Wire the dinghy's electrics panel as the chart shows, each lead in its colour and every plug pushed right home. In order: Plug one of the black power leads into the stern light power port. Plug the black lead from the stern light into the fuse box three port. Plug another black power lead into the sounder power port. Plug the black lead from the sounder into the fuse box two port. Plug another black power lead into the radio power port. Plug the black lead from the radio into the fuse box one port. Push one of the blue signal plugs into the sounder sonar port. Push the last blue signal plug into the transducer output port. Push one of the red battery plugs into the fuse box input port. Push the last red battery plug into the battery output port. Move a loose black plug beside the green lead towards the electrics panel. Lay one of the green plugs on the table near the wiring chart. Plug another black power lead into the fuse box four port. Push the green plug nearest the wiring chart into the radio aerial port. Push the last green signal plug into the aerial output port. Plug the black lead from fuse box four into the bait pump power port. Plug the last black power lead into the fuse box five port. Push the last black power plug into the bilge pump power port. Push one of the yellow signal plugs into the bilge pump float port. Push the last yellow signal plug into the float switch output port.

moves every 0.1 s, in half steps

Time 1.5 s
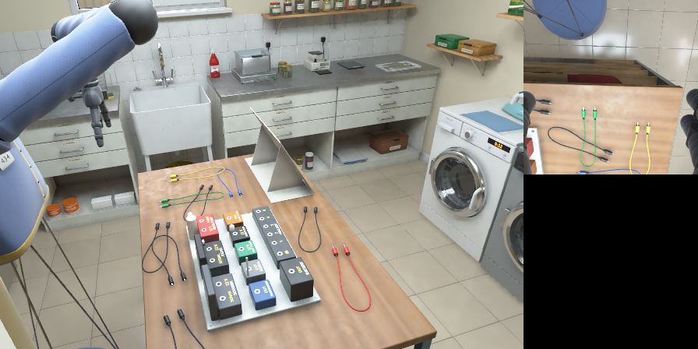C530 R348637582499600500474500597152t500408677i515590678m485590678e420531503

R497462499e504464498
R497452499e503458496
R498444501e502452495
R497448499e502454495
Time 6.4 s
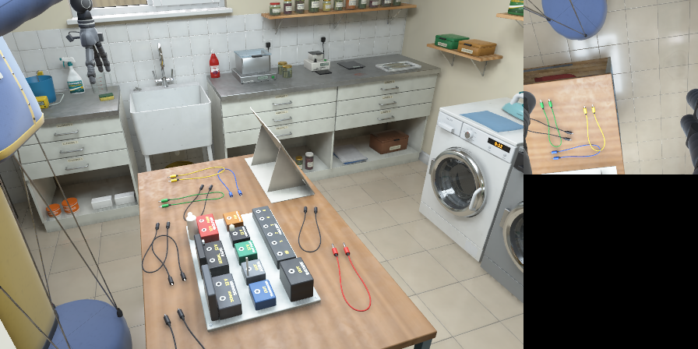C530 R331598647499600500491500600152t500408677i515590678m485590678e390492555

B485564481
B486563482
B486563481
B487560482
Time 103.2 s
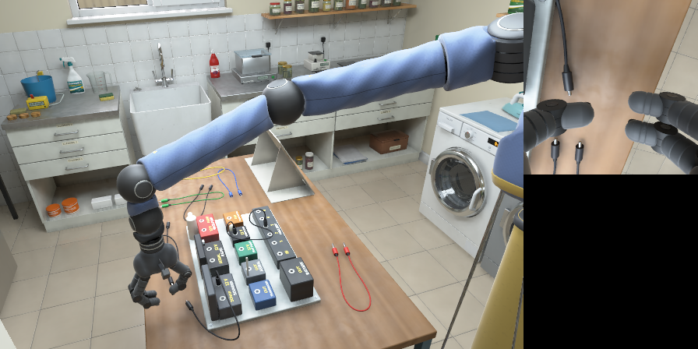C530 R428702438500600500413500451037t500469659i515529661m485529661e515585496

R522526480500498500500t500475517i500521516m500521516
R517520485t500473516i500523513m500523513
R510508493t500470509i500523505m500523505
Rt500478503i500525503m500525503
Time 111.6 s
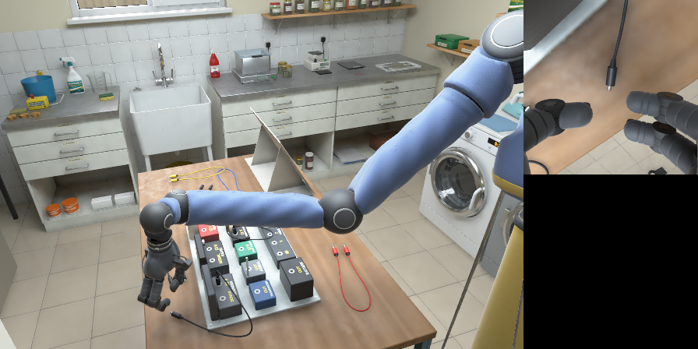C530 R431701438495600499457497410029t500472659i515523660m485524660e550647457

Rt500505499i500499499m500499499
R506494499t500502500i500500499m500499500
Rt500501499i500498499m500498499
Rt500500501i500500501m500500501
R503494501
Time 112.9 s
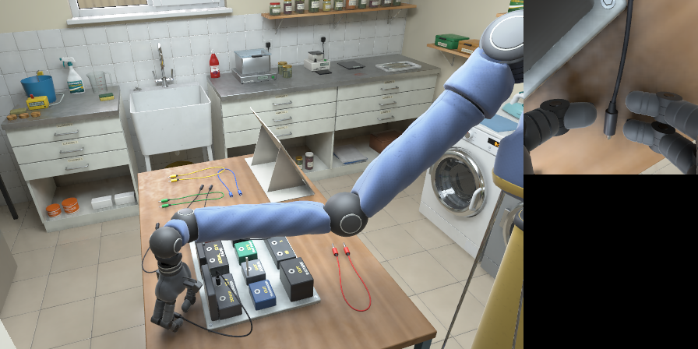C530 R438717434500600500455500411025t500475659i515523660m485523661e555652461

R504516500
hold
Ri500501500
hold
Rm500501500
Rt500505500i500495500m500495500
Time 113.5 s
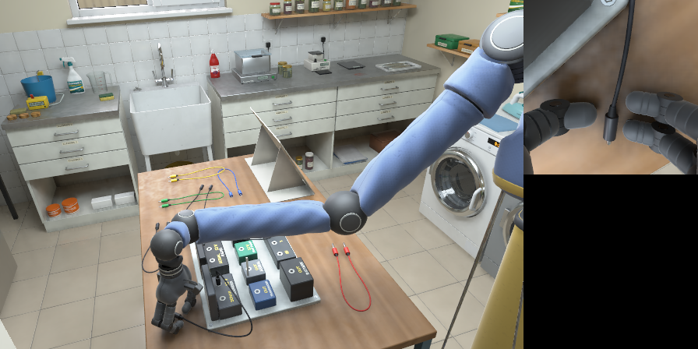C530 R438718434500600500455500411025t500475659i515523660m485523660e554652463

hold
hold
Rt500503500i500495500m500495500
Rt500503500i500495500m500495500
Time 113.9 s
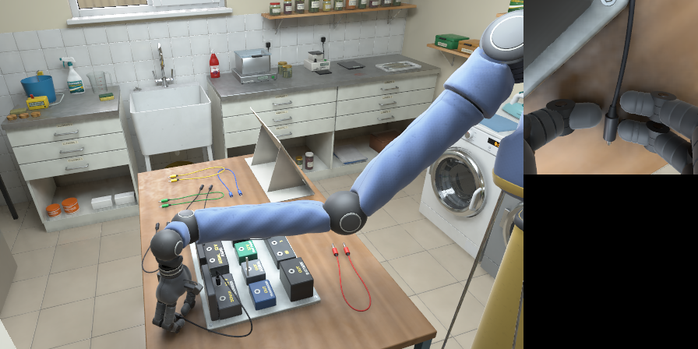C530 R438718434500600500455500411014t500481658i515517660m485517660e554652463

Rm500495500
Rt500503500i500495500m500495500
Rt500504500i500495500m500495500
Rt500499500m500501500
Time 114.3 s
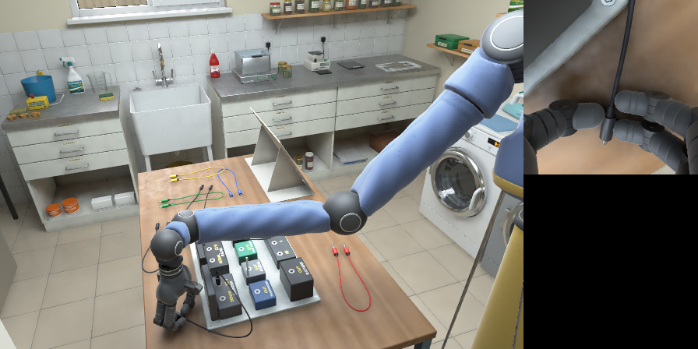C530 R438718434500600500455500411007t500483659i515512660m485513660e555652463

Ri500495500
Ri500495500
Ri500495500
Ri500495500
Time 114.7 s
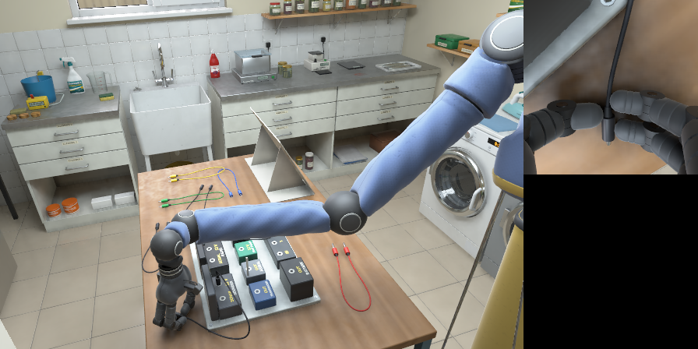C530 R438718434500600500455500411008t500481658i515508660m485515660e554652463

Ri500495500
Ri500495500
Rt500506498i500497498m500496498
Rt500511495i500494496m500492496
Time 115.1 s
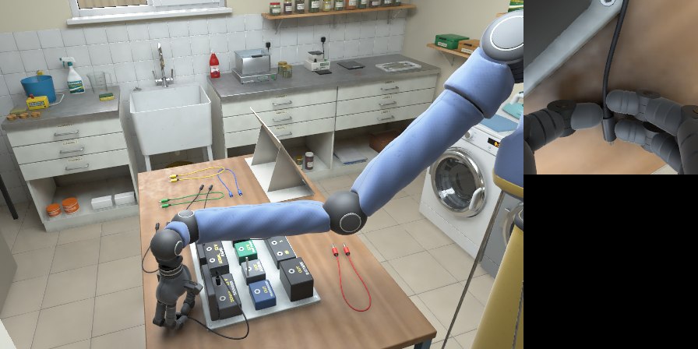C530 R438718434500600500455500411006t500482658i515505660m485515660e554652463

Rt500516492i500491493m500488494
hold
hold
Ri500491495m500488495
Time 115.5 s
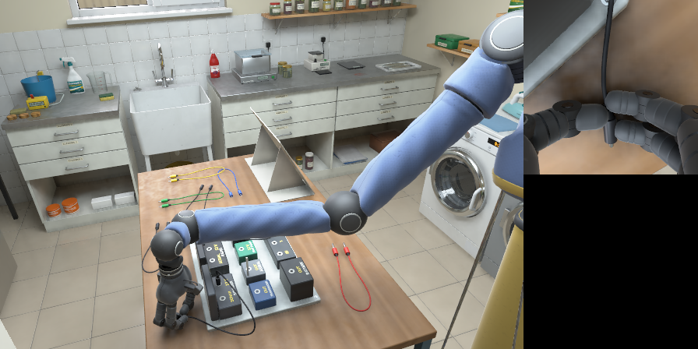C530 R438718434500600500455500411001t500486657i515504659m485514659e555652463

R504496498
R504496498499500498500
hold
hold
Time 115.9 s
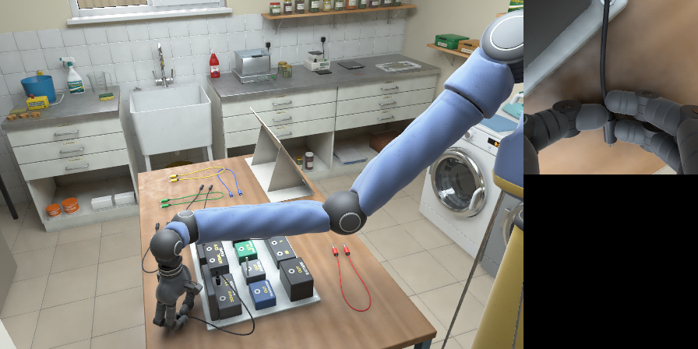C530 R438718434500600499455500411000t500486657i515504659m485514659e554652462

hold
hold
hold
R504488500
R504476500
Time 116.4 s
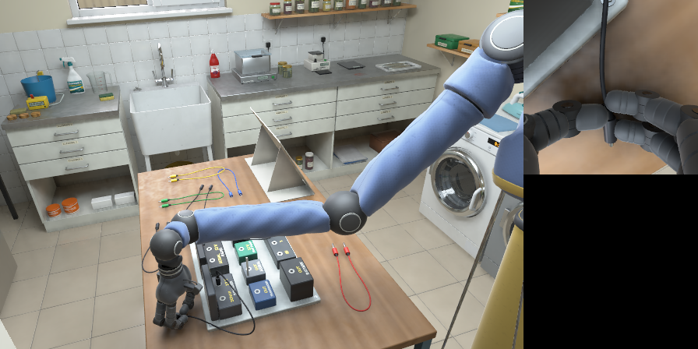C530 R438718434500600499455500411000t500486657i515504659m485514660e554652462

R504462498t500510495i500492495
R505452497t500508496i500493496m500491496
R504444498t500509496m500490496
R501442497t500510495i500492495m500489495
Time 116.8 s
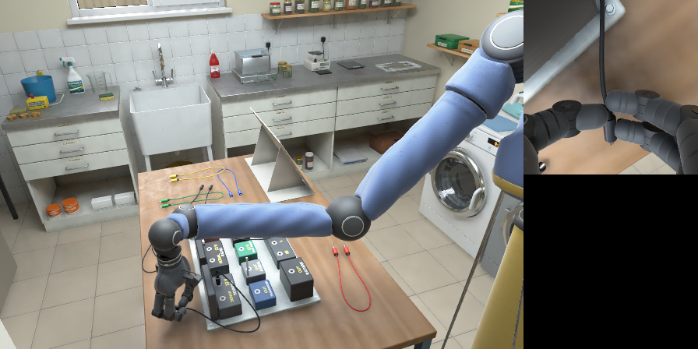C530 R438709434500600499455499411001t500486657i515504659m485514660e555651455

R502442499t500512494i500490494m500487494
R505440502503502501500t500512493m500487493
R509430505503516510500e519512484
R513418509503534519500i500490494m500487493e538534501
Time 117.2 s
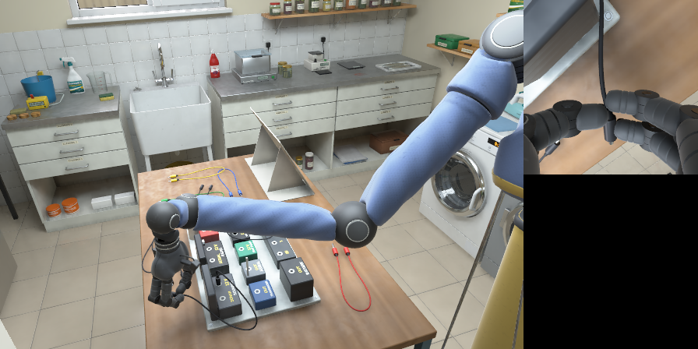C530 R438696435497600499450498413000t500486657i515504659m485514661e558651446

R520396514502552526500e544540508
R524378522500568531500
R529382528493576532500
R535394534489580532500
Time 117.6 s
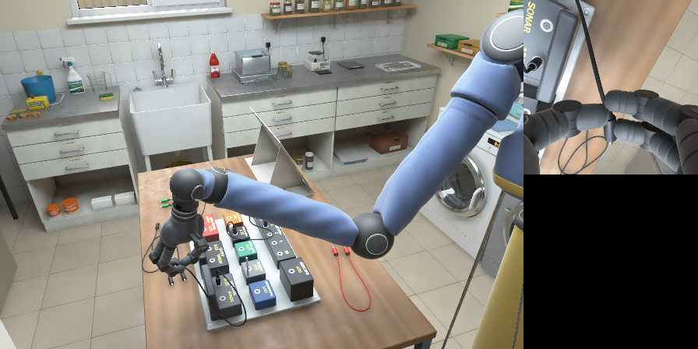C530 R442672439476597504418482446000t500486657i515503660m485514660e569661448

R542416544485580532500e537544562
R547434555481576534500
R553454559477568536500
R557468561476560536500
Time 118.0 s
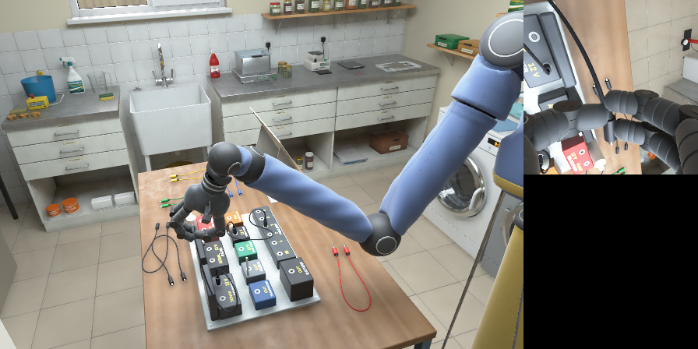C530 R452658451456589511410455502000t500486657i515503660m485514660e581672464

R553480559476548536500
R549490554478536533500e566536626
R545496551479528530500
R541496542480522528500
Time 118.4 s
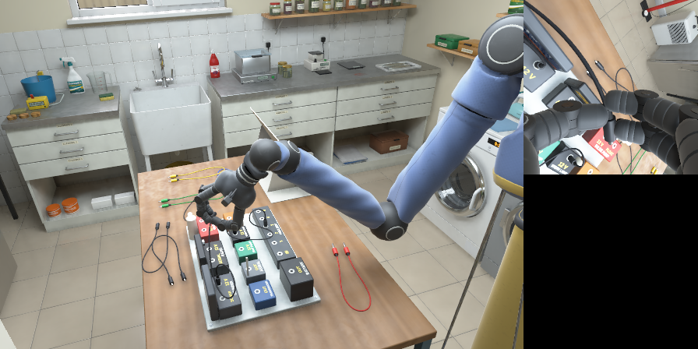C530 R462655463438578512430438536000t500486657i515503660m485514660e596681492

R537496540483516524500
R534494537484512521500
R533496535484512521500
R529496528486508518500
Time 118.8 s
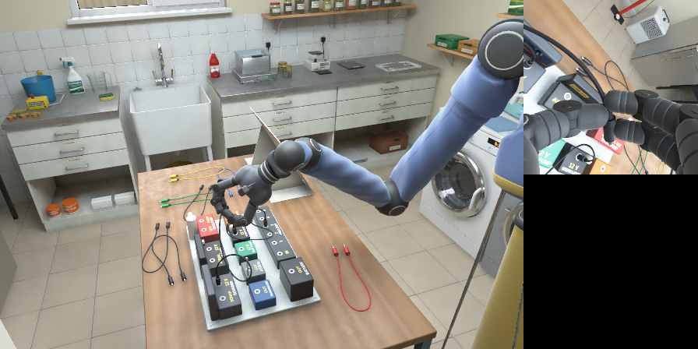C530 R469654471427567512447433552000t500486657i515503659m485514660e606678524

R524496522488504512500
R520498517490504512500m500488494
R518498514490504512500t500510495i500492495m500489495
R518496518491502509500m500490495
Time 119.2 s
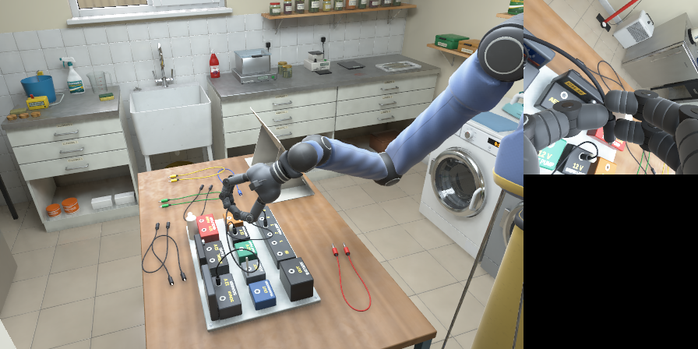C530 R473653476421561510455433559000t500486658i515503660m485514660e608666551

R520496519491502509500i500493496
R520494517490504512500t500509496e492404624
R520496517490504512500t500510494i500492495m500489495
R523500520489504510500t500510495e484380613
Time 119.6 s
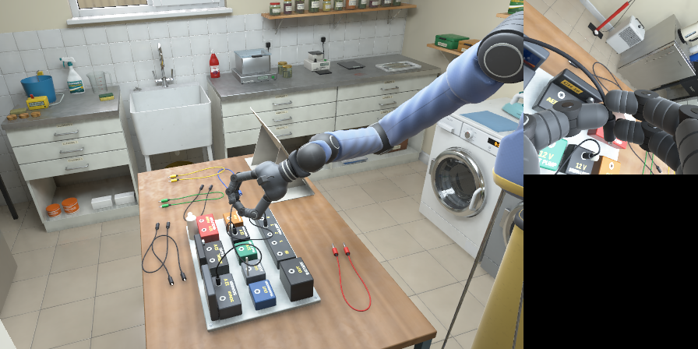C530 R477653480417556508462434565000t500486658i515504660m485513660e606645576

R526496521487502511500t500511493i500491494e490384594
R528496520486502512500t500513493i500490494m500488494e487384582
R526496521486504513500t500513492i500489493m500487493e477384567
R526498521486504513500e487418542
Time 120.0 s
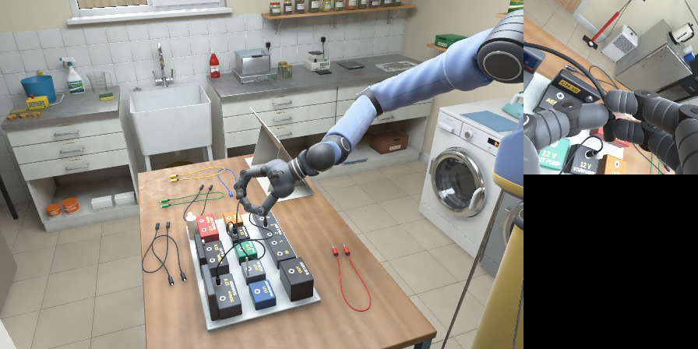C530 R482653485413549504469439573000t500486658i515503660m485513660e601619594

R530500530481504516500t500513492e519462529
R546506544470508521500e576508527
R559514560460510527500e627536527
R560526564451510528500e647540522
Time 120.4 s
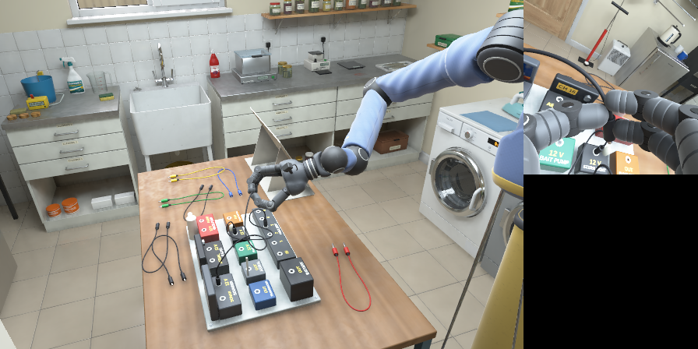C530 R490654494407537498480454586000t500486658i515503660m485513660e615616601

R556542559448508530500e640538514
R547564546451506528500e615540499
R537586535456502524500e597548484
R523596524465500519500e573552476
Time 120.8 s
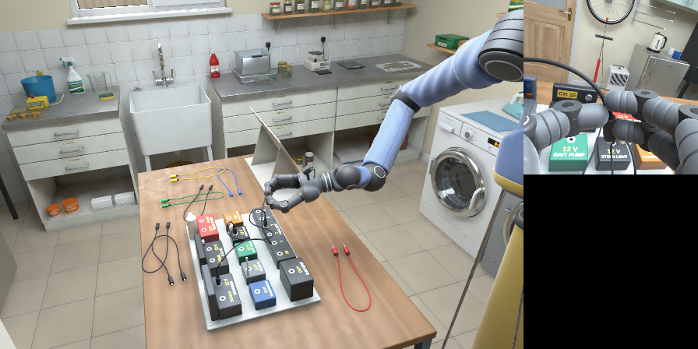C530 R500667505402517492490485598000t500486658i515503660m485513660e641625601

R517600516474498515500e556554468
R512586510480498510500e549554465
R504566505489498505500e532542471
R498554501495498503500t500512493i500491494m500488494e510530480
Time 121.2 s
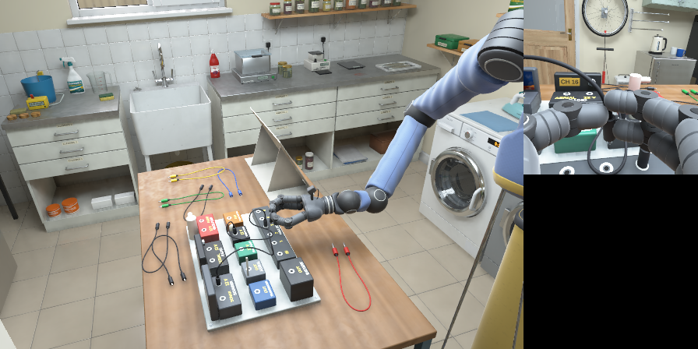C530 R503686508401507489489500599000t500486658i515503660m485513660e651637594

R496542497t500510494i500492495m500490495
R496524497t500507496i500495497m500492497
Rt500506497m500493497
hold
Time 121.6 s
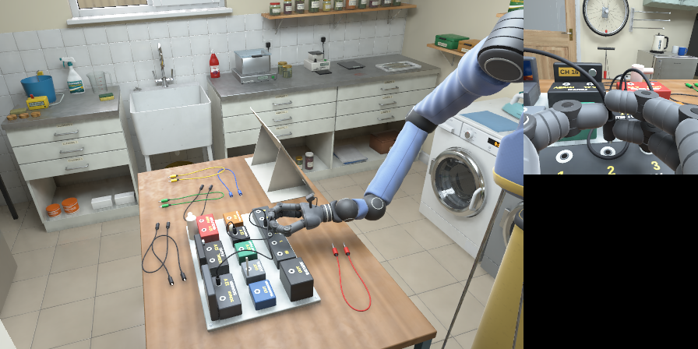C530 R502692508401506489489501599000t500486659i515504661m485513661e651640591

hold
hold
hold
R499500498
